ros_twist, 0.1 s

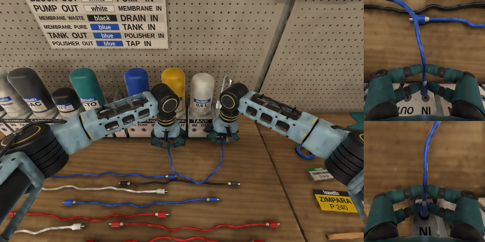R 551 -152 43, 4 3 -100, 1 100 3, 1, tips 19 -8 110, 19 9 110, -19 12 108, -19 -13 108. L 514 47 62, 3 0 -100, 0 100 0, 1, tips 19 8 109, 19 -9 109, -19 -13 108, -19 13 109. Base. Head 0 45. Camera 133 0 570, 71 0 -71, 0 -100 0

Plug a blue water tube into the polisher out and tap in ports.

right_twist: {linear: {x: -0.005, y: 0.006, z: 0.003}, angular: {x: 0.22, y: 0.03, z: 0.00}}
right_gripper: {position: 0.000}
right_thumb: {thumb_x: 0.000, thumb_y: 0.000, thumb_z: 0.000}
right_index: {index_x: 0.000, index_y: 0.000, index_z: 0.000}
right_middle: {middle_x: 0.000, middle_y: 0.000, middle_z: 0.000}
right_ring: {ring_x: 0.000, ring_y: 0.000, ring_z: 0.000}
left_twist: {linear: {x: 0.000, y: 0.000, z: 0.000}, angular: {x: 0.00, y: 0.00, z: 0.00}}
left_gripper: {position: 0.000}
left_thumb: {thumb_x: 0.000, thumb_y: 0.000, thumb_z: 0.000}
left_index: {index_x: 0.000, index_y: 0.000, index_z: 0.000}
left_middle: {middle_x: 0.000, middle_y: 0.000, middle_z: 0.000}
left_ring: {ring_x: 0.000, ring_y: 0.000, ring_z: 0.000}
cmd_vel: {linear: {x: 0.000, y: 0.000}, angular: {z: 0.00}}
head: {pan: 0.00, tilt: 0.00}
